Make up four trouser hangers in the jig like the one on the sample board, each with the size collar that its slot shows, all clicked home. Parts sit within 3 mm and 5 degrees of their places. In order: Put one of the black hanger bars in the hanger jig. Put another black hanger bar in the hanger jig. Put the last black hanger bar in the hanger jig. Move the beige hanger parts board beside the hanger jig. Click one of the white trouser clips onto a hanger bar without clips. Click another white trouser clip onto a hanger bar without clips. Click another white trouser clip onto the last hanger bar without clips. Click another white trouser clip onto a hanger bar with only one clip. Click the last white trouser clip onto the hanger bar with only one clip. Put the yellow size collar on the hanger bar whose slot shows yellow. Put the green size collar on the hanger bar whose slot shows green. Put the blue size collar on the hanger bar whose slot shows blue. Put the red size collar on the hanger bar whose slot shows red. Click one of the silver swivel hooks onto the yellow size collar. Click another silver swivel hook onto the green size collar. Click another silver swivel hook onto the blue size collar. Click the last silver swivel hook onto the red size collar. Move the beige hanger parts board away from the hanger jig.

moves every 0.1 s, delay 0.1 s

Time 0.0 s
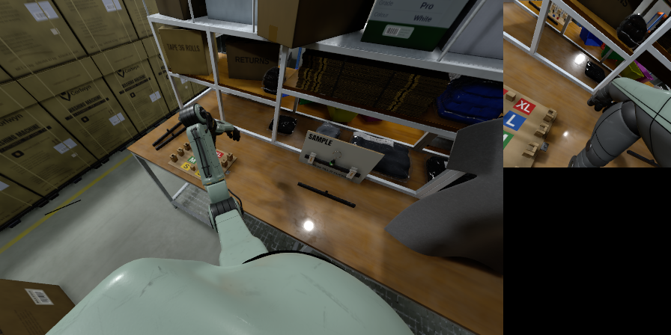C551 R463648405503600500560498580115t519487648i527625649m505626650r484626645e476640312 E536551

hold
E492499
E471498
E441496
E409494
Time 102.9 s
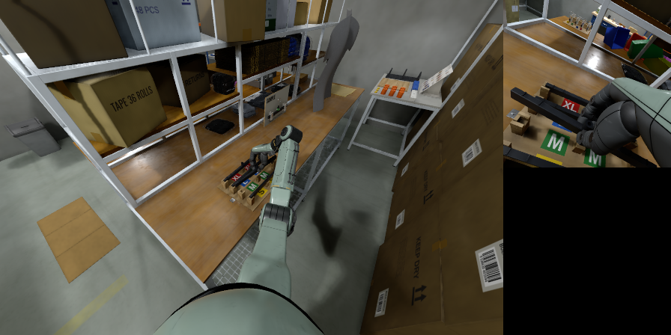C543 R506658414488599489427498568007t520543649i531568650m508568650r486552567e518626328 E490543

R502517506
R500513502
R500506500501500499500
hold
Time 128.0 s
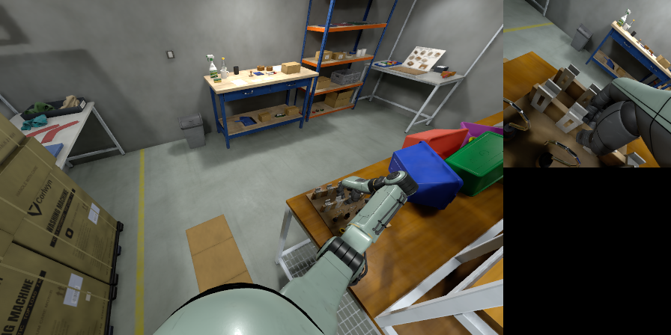C543 R603673374501600502461499592005t521543648i530568649m509566650r487550568e551634295 E490543

R497487499
R497488499
R498492499
R498495499
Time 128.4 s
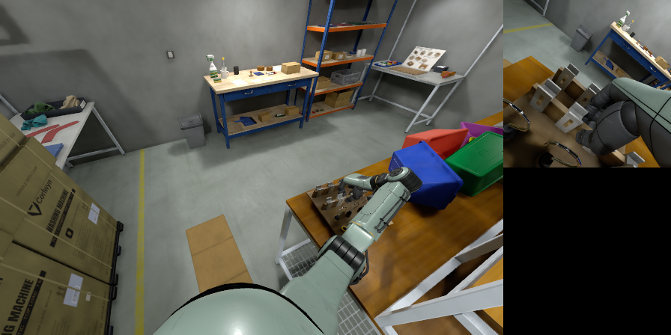C543 R603669374502600502461498592005t521543648i530568649m510566650r487552567e551633295 E490543

hold
hold
R495493500
R491487501
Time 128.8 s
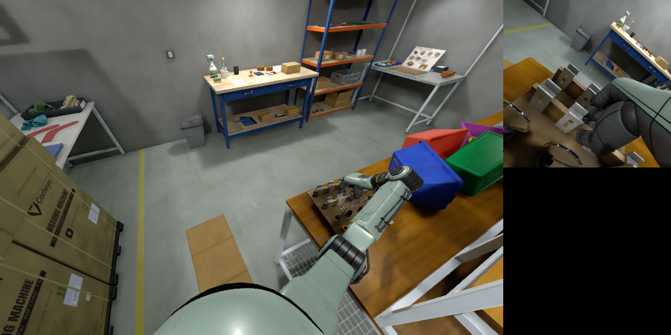C543 R603668374501600502461499592005t521543649i530568649m510566650r487552568e551633295 E490543

R484484505
R476486508500501500500
R469487511500502500500
R465488514500502500500
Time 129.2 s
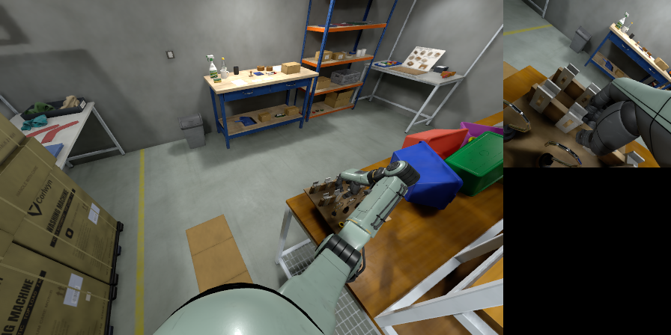C543 R595663377501600502462498592005t521543649i530568649m511566650r487552568e546636297 E490543

R462490515499503500500
R461492516499503499500t500533485
R459494516500503499500
R457496515500503500500
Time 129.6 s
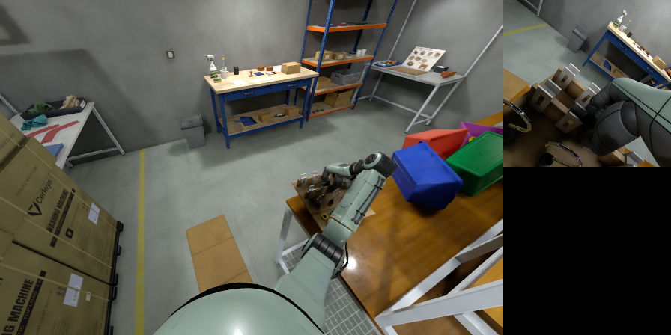C543 R579659384502600502466499594005t521543648i530568649m511566650r487552568e537641301 E490543

R457497514500503500500
R458496514500503500500
R458497514499503500500
R458498514500503500500
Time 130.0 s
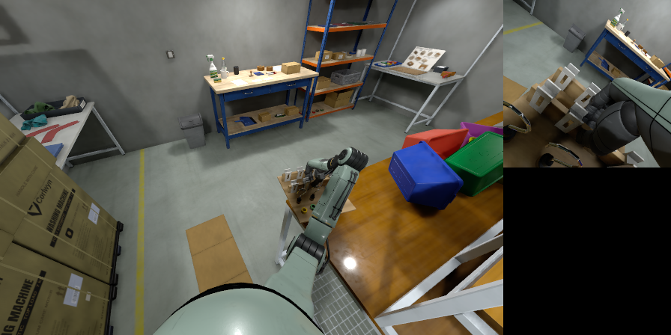C543 R561658391502600502471499596005t521543648i530568649m511566650r487552568e527645303 E490543

R457498514500503500500
R457498514500504500500
R458498516500503500500
R459499516500503500500i498487494m496483490
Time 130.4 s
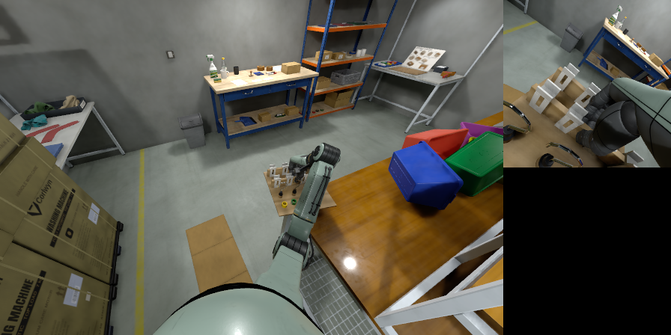C543 R543658398502600501476499597005t521543648i530568649m511566650r487552568e517647306 E490543

R460500516
R462501515500502499500
R467501512
R473501509
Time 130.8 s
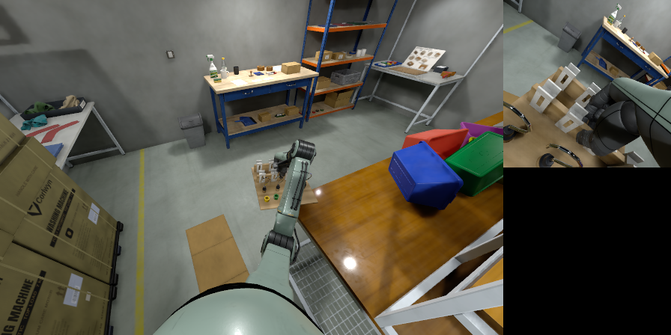C543 R526659405503600501480500598005t520543648i531568649m508566650r487552568e508648309 E490543

R484500505
hold
hold
hold
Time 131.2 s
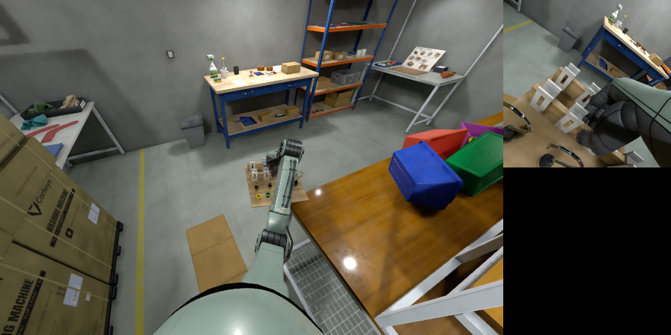C543 R521660407503600501480500598005t520543648i531568649m508566649r487552568e507648309 E490543

hold
R498499499
hold
R497500498
hold
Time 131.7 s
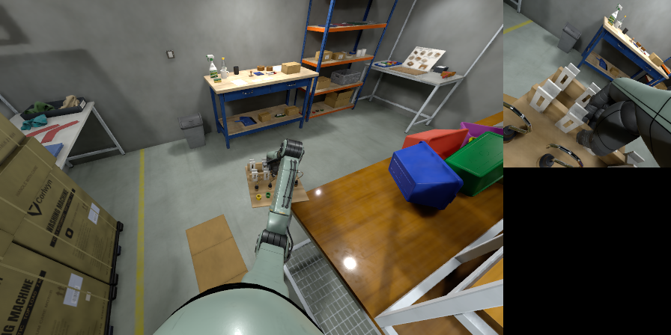C543 R521660407503600501480499598005t520543648i531568649m508566650r487552568e507648309 E490543

hold
R499498500
hold
R499497499
